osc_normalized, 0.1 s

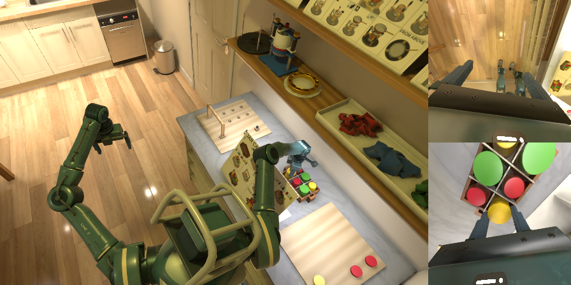R 433 -579 93, 0 0 -100, -86 51 0, 47. L 530 262 418, 0 0 -100, 0 -100 0, 110. Base. Camera -180 13 1274, 60 -15 -79, -23 -97 1

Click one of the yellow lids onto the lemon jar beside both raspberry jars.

[-0.004, 0.005, -0.020, 0.000, 0.000, 0.000, 0.31, 0.000, 0.000, 0.000, 0.000, 0.000, 0.000, -1.00, 0.000, 0.000, 0.000]
